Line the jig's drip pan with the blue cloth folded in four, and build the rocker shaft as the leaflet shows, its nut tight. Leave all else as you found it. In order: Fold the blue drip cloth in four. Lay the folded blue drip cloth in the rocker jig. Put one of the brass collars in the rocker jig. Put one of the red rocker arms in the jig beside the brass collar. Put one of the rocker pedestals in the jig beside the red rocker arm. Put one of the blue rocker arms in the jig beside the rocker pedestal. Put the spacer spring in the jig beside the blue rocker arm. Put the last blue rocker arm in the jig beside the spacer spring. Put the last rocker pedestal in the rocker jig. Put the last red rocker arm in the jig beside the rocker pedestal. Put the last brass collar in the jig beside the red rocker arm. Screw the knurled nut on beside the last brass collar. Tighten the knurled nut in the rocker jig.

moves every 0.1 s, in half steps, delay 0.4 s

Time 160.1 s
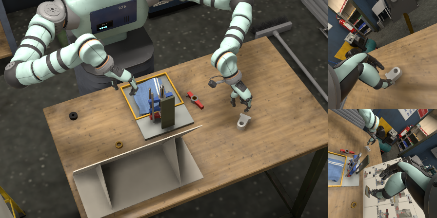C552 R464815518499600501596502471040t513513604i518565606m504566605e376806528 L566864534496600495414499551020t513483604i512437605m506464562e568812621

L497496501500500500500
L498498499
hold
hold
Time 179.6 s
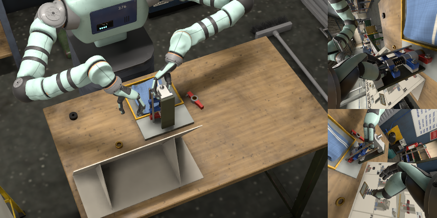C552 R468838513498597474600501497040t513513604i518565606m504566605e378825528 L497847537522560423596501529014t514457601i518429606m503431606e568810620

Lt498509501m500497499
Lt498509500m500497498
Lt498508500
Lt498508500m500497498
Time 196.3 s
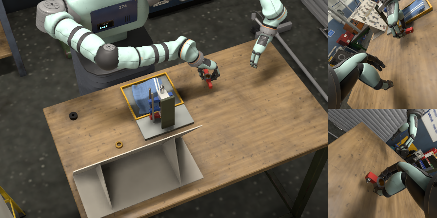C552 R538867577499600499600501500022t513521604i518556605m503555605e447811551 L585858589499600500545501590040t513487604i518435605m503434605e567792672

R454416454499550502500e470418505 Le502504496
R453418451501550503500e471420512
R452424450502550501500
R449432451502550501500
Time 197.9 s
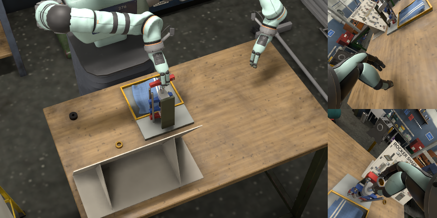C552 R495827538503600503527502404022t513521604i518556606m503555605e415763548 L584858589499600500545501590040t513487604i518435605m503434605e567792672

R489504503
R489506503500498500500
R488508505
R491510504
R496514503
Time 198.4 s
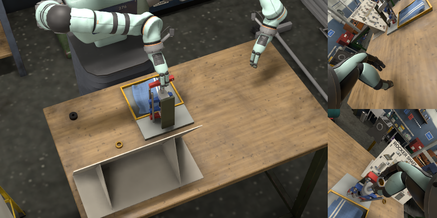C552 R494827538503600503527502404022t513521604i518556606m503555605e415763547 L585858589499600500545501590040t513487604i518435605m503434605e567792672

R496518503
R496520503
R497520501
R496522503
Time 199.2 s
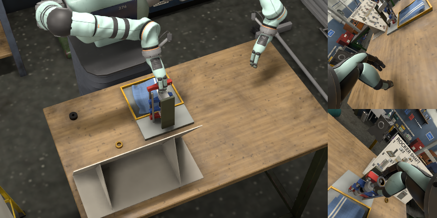C552 R493834538503600502528502404022t513521604i518557606m503555605e415766546 L585858590499600500544501590040t513487604i518435605m503434605e567792672

Rt500505499i500490497m500498500
hold
hold
Ri499489497
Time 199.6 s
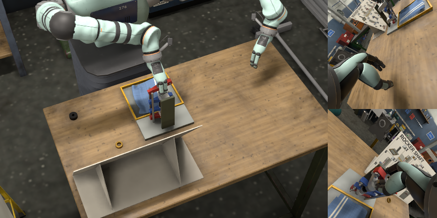C552 R493839538503600503528502404010t514529602i517553605m504552604e417768545 L585859589499600500545500590040t513487604i518435605m503434605e567792672

Rt500504499i499492498
Rt500501500i500497499
Rt500499500i500501500m500501500
Rt500499500i500501500m500502500
Rt500498500i500502500m500503500
Rt500497500i500502500m500503500
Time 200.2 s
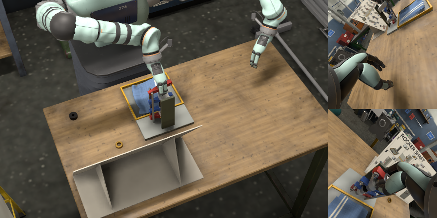C552 R493840538503600503528502404010t514529603i518553605m504551604e417768545 L585858589499600500544501590040t513487604i518435605m503434605e567792672

Rt500493501i500505500m500507501
Rt499488501i499511500m500511501
Rt499489501i499513500m500510501
Rt499491501i498511500m500507501
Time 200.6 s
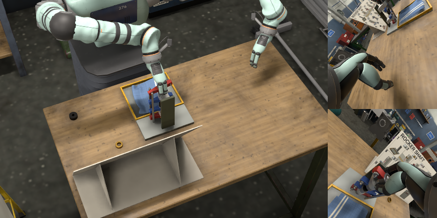C552 R493840539503600503528502404013t514528603i519555605m504552604e417768545 L585858589499600500545501590040t513487604i518435605m503434605e567792672

Ri499507499m500505500
Ri499500500
Ri501497500m500504500
Rt500499500i501496501m500503501
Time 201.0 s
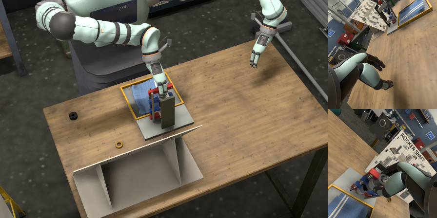C552 R493840539503600503528502404032t513518604i518564605m503562605e417768545 L585858589499600500545501590040t513487604i518435605m503434605e567792672

Ri501497500
Ri500497500m500502501
hold
R497500501i500499500
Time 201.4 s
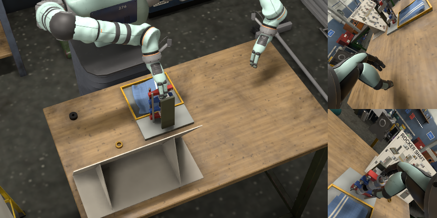C552 R493840539503600503528502404041t512513605i517569605m503565604e417768545 L585858589499600500544501590040t513487604i518435605m503434605e567792672

Rm500501501
R497496501i500501500
R498482499
R497464496
R491450495500498500500m500499500
R485444490500492500500m500498499
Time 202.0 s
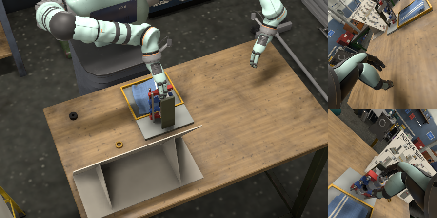C552 R493840539503600502528502404040t512513605i518565605m503567605e417768545 L585858590499600500544501590040t513487604i518435605m503434605e567792672

R468456474500482500500
R451476456500472500500
R435504444499464502500
R422530437498462504500
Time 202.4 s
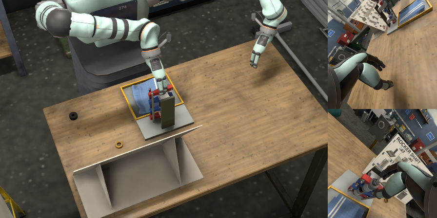C552 R492832537502600503529502404041t512513605i518566605m503567606e415765546 L585858589499600500545501590040t513487604i518435605m503434605e567792672

R418554441496462503500
R421570448496466503500
R426578455498472504500
R430580461499474502500
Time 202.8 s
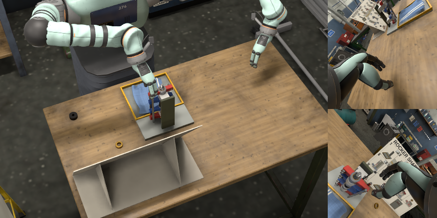C552 R481830527501600503550502414040t512513605i518566605m503566605e398769539 L584858589499600500545501590040t513487604i518435605m503434605e567792672

R439584466500478500500
R448586466500482500500
R457578471501484498500
R465564480501488498500
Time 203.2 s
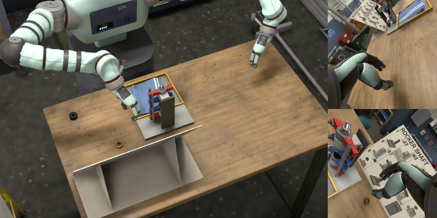C552 R464846516498600501570501429040t512513605i518566605m503566605e377784533 L584858589499600500544501590040t513487604i518435605m503434605e567792672

R480536490
hold
R498498504
hold
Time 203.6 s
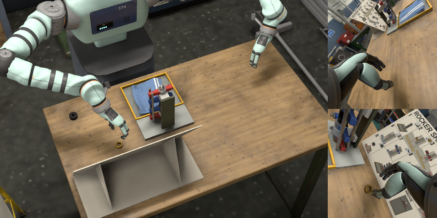C552 R454864509499600501579501439040t512513605i518566605m503566605e366796532 L584858589499600500544500590040t513487604i518435605m503434605e567792672

hold
hold
R502514496501498498500t500501500i500499500
R505532494
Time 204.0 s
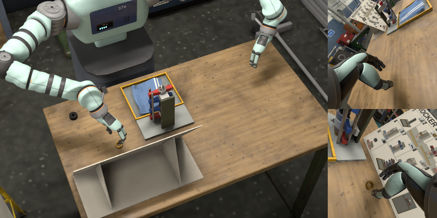C552 R453867508499600501580501440040t512513605i518566605m503566605e364799532 L585858589499600500544501590040t513487604i518435605m503434605e567792672

R503540495500498500500e518522491
R499542497e513522493
R500536500e510524494
R499530502
R499514502
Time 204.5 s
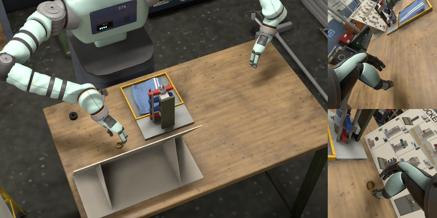C552 R453871508499600501581501441039t512513605i518565605m503566605e365802531 L584858589499600500544500590040t513487604i518435605m503434605e567792672

hold
hold
hold
Rt501505500i500495500m500495500
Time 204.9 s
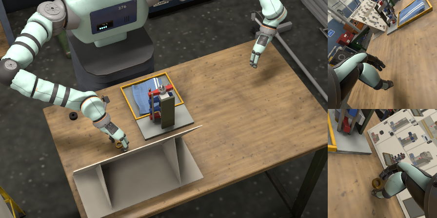C552 R454880507499600501581501441039t512514605i518565605m503566605e367806530 L585858589499600500544500590040t513487604i518435605m503434605e567792672

hold
hold
Rt500505500i500495500m500495500
Rt500505500i500495500
Ri500495500m500496500
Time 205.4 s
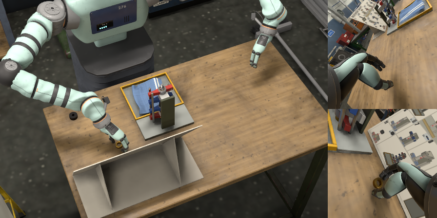C552 R454880507499600501581501441038t512514605i518565605m503565605e367806530 L584858589499600500544501590040t513487604i518435605m503434605e567792672

Rt500506500i500495500m500495500
Rt500506500i500495500
Rt500507500i500495500m500495500
R497494501t500502499i500500499m500495500
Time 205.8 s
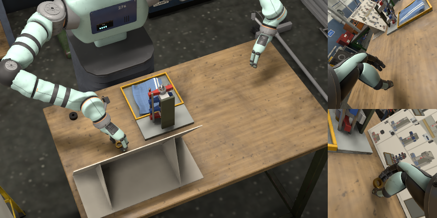C552 R454880507499600501581501441029t512517605i518559605m503558605e367806530 L584858590499600500544501590040t513487604i518435605m503434605e567792672

R497482501t500504499i500498499m500499500
R498472499t501508498i500495499
R497472501t501512498i500492499m500500499
R496478503t501511498m500498499
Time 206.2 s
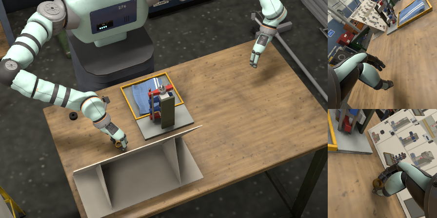C552 R454880507499600501581501441023t512519605i518555606m503554605e367806530 L584858590499600500544501590040t513487604i518435605m503434605e567792672

Rt501508498i499493498m500498499
R497494501t501508498i499492498
Rt501509498
hold
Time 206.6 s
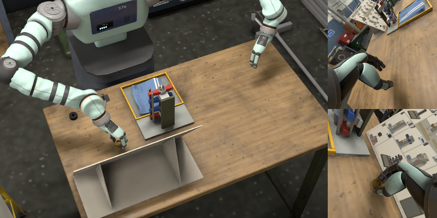C552 R454876507499600501581501441021t512521605i518555606m503553605e366804530 L585858589499600500545500590040t513487604i518435605m503434605e567792672

R504484509
R517460520
R527436530
R534418538
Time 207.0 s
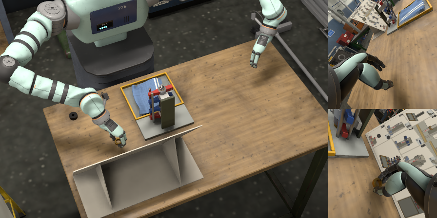C552 R454875507499600501581501441020t512521605i518555606m503553605e366803531 L585858589499600500544500590040t513487604i518435605m503434605e567792672

R539408538501500498500
R541404535i499492497e533442506 Le503502495
R542400536t501510498i499491497m500498499
R546400537
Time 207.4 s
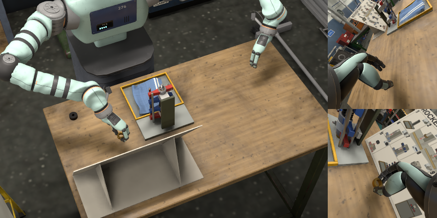C552 R457867511499600501581501441020t512521605i518555606m503553605e368799531 L584858589499600500544500590040t513487604i518435605m503434605e567792672

R552408543
R557418546
R565434548
R574450552t501511498
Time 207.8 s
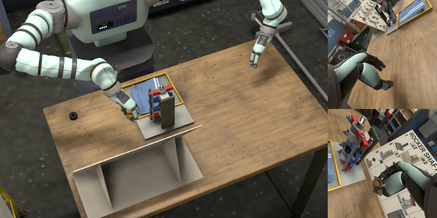C552 R467846518500600501581501441020t512521605i518555606m503553605e374786532 L585858589499600500544501590040t513487604i518435605m503434605e567792672

R573470549497500501500
R562492541
R542506528497502501500t501513497i500490497
R517508515
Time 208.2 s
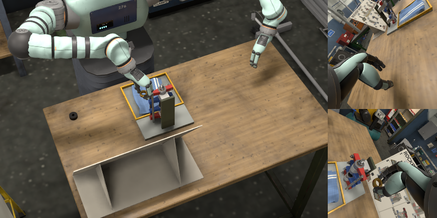C552 R480829528500600501581501441020t512521605i517555606m503552605e387776535 L585858589499600500544500590040t513487604i518435605m503434605e567792672

R503506508m500498499
hold
hold
hold
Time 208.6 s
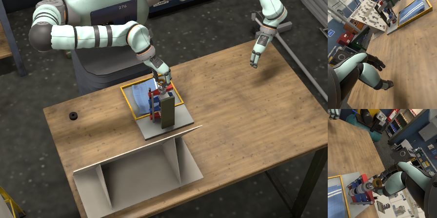C552 R495826537498600500580502440020t512521605i518555606m503552605e402772537 L585859589499600500545500590040t513487604i518435605m503434605e567792672

hold
R493498501501500498500
R488502501502500496500
R487506502
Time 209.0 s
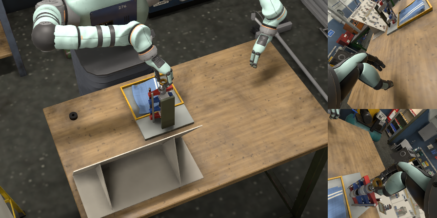C552 R495828538498600500580501440020t512521605i518555606m503552604e404772538 L584858589499600500545500590040t513487604i518435605m503434605e567792672

R491508504501500498500
R495512502
R496518503
R496520503
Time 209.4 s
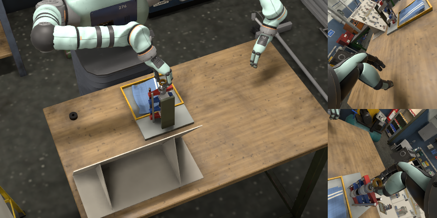C552 R495828537500600500580500440020t512521605i518555606m503552604e402773537 L585858589499600500544501590040t513487604i518435605m503434605e567792672

R496516500
R496512500t503512497m501498500
R495510502
hold
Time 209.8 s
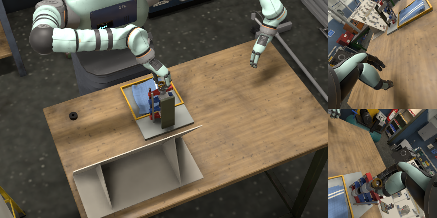C552 R494832538500600501580500440020t512521605i518555606m503552604e402775536 L585858589499600500544501590040t513487604i518435605m503434605e567792672

hold
hold
R496498503t501505499i499495499m500499500
Rt500499500i500499500m500499500
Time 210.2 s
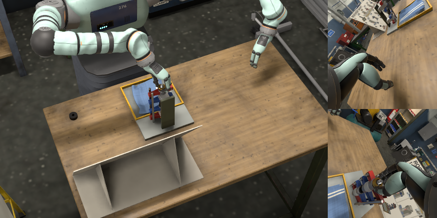C552 R494835538500600500580500440019t512522605i518556606m503552605e402776535 L585858589499600500544500590040t513487604i518435605m503434605e567792672

Ri500501500m500501500
Rt500498500i500501500m500502500
Rt500498500i500502500m500503500
Rt500497500i500502500m500503500
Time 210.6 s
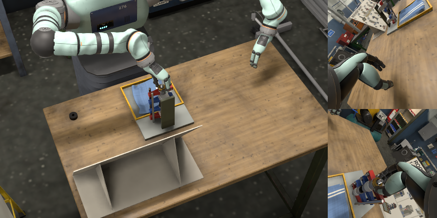C552 R493835537500600500580500440020t513522605i518556606m504553605e402776535 L585858589499600500545501590040t513487604i518435605m503434605e567792672

Rt500496500i500505499m500508499
Rt500497500i499503499m500506500
hold
Ri499500500
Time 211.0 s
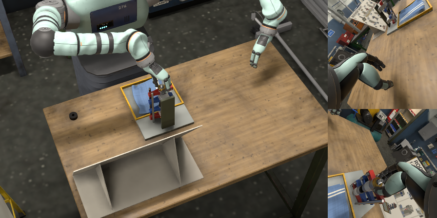C552 R493835538500600501580500440024t513520605i519559606m503555606e402776535 L585858589499600500544500590040t513487604i518435605m503434605e567792672

R496488503
R495472502
R481460502500494500500
R463454501501484498500
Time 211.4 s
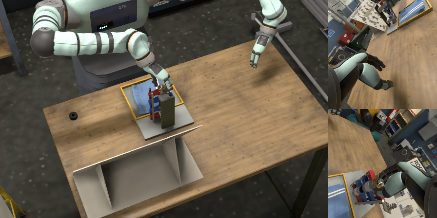C552 R493835538500600501580500440032t512517605i518562605m503562605e402776535 L585858589499600500544501590040t513487604i518435605m503434605e567792672

R438462502501472498500
R414480500503460499500e403518492
R396504496504452500500
R387524493504450500500
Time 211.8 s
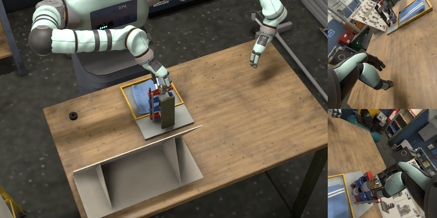C552 R492831538500600501581500442033t512517605i517562605m503562606e400774536 L585858589499600500545501590040t513487604i518435605m503434605e567792672

R386540490504452500500
R393548494504452502500
R398556497504454502500
R399566499504456502500
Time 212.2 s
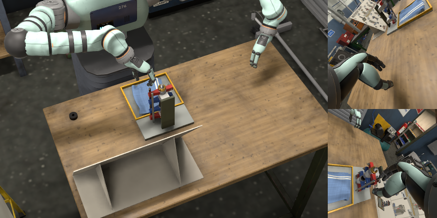C552 R475827538501600502594500467033t512517605i517562605m503562606e378778535 L584858589499600500545501590040t513487604i518435605m503434605e567792672

R398570501502458501500
R402566503501458503500
R404564507499458502500
R403566513499460502500
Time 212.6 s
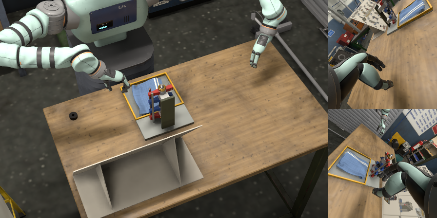C552 R452837537500600504600500502033t512517605i517562605m503562606e355791538 L584858589499600500544501590040t513487604i518435605m503434605e567792672

R403564517497460501500
R405558514496462500500
R419546512496468498500
R443530511498476499500
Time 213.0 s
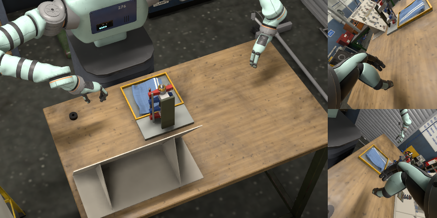C552 R431852537499600504594500533033t512517605i517562605m503562606e340798547 L584858589499600500544501590040t513487604i518435605m503434605e567792672

R467516508497486501500
R487506502
hold
hold
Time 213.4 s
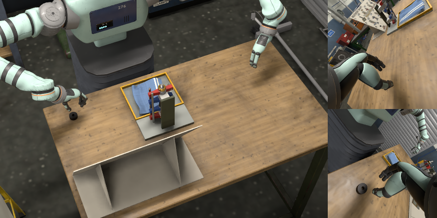C552 R411865540500600500582500557033t512517605i517562605m503562606e332798556 L584858589499600500544501590040t513487604i518435605m503434605e567792672

hold
hold
hold
R500498504
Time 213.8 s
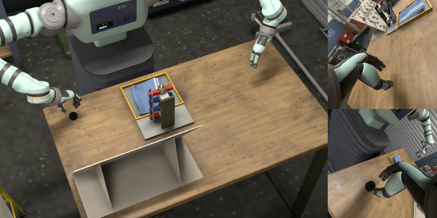C552 R407867541500600499578501562033t512517605i517562605m503562606e331798557 L584858589499600500544500590040t513487604i518435605m503434605e567792672

hold
R499498502
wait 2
R504518500t500498500i500502500m500502500
R510536498502498501500t500495500i500505500m500505500e512518477
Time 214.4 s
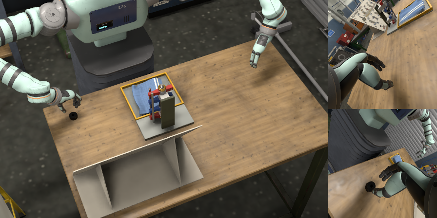C552 R407867541500600499578501562033t512517605i517562605m503562606e331798557 L584858589499600500544500590040t513487604i518435605m503434605e567792672

R507542499e511518479
R502540501i500503500
R498534504
R497524505
R495512504
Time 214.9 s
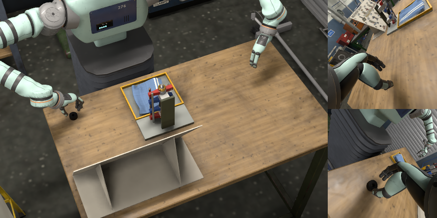C552 R409873541499600500578501563038t512514605i517565605m503565606e332801554 L584858589499600500544500590040t513487604i518435605m503434605e567792672

hold
hold
Rt501500500
Rt501504500i500497500m500497500
